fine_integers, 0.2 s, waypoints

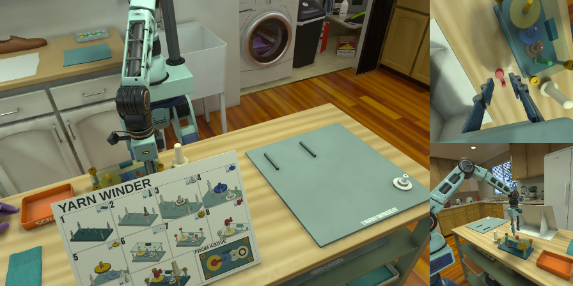R 573 -120 90, 0 0 -100, -99 12 0, 43. Base. Camera 1272 -154 740, -75 25 -61, 36 93 -6
57300,-11977,9050,-20887,23454,-5,4287,0,0,0

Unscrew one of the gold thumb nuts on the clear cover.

55656,-11154,10350,-15555,27285,-8,4588,-8,-12,1
